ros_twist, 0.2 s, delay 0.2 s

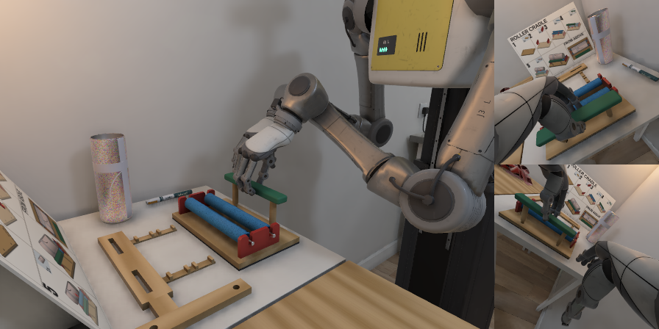R 369 -240 81, 9 3 -100, 93 34 10, 104, tips 9 -10 133, 25 112 135, 7 113 135, -11 113 131. L 440 -54 99, 5 -18 -98, -93 -36 2, 24, tips 15 -31 134, 25 -72 135, 6 -72 134, -11 -72 131. Base. Camera 635 615 351, -25 -93 -28, -97 26 1

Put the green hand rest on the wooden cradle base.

right_twist: {linear: {x: 0.000, y: 0.000, z: 0.000}, angular: {x: 0.00, y: 0.00, z: 0.00}}
right_gripper: {position: 0.104}
right_thumb: {thumb_x: 0.000, thumb_y: 0.000, thumb_z: 0.000}
right_index: {index_x: 0.000, index_y: 0.000, index_z: 0.000}
right_middle: {middle_x: 0.000, middle_y: 0.000, middle_z: 0.000}
right_ring: {ring_x: 0.000, ring_y: 0.000, ring_z: 0.000}
left_twist: {linear: {x: 0.000, y: 0.000, z: -0.023}, angular: {x: 0.00, y: 0.00, z: 0.00}}
left_gripper: {position: 0.010}
left_thumb: {thumb_x: 0.000, thumb_y: 0.000, thumb_z: 0.000}
left_index: {index_x: 0.000, index_y: 0.000, index_z: 0.000}
left_middle: {middle_x: 0.000, middle_y: 0.000, middle_z: 0.000}
left_ring: {ring_x: 0.000, ring_y: 0.000, ring_z: 0.000}
cmd_vel: {linear: {x: 0.000, y: 0.000}, angular: {z: 0.00}}
